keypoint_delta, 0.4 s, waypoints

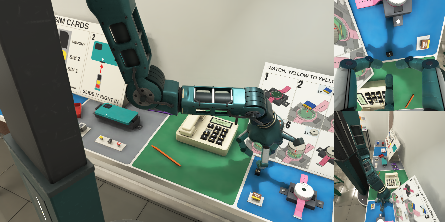R 275 676 644, 0 100 1, -91 0 -42, 33, tips 0 -25 137, 21 12 137, -21 12 137. Base. Camera 734, 0 61 79, 100 0 0

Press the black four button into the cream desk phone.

R506535492510501487493501512t500501500i500500500m500500500 B500500500
